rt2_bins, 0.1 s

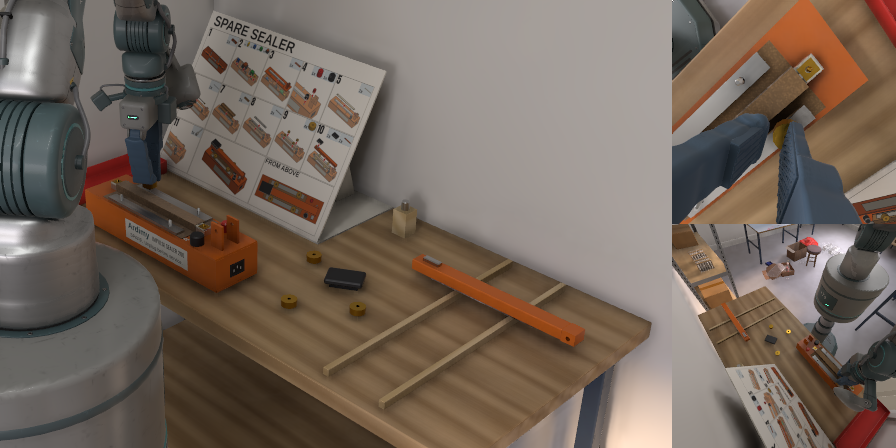R 425 399 98, 0 0 -100, 78 63 1, 14. Base. Camera -418 -1043 895, 58 67 -47, 77 -64 4

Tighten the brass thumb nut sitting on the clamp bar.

0 128 128 128 128 128 94 215 128 128 128
